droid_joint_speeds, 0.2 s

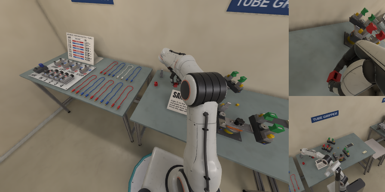R joints -26 35 74 -65 92 78, 704 168 80, 1 0 -100, 37 -93 0, 11, tips 21 42 176, 22 88 178, 9 62 93, -14 58 83, -30 58 75. Torso joints 400. Base. Camera 15 187 643, 61 24 -76, 38 -93 0

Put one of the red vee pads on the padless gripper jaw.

[0.16, -0.58, 0.48, -0.03, 0.12, -0.08, 1.00, 0.000, 0.000, 0.000, 0.000, 0.000, 0.000, 0.000, 0.001, -0.013, 0.002, 0.003, -0.012, -0.003, 0.005, -0.010, 0.000, 0.000, 0.000, 0.00]
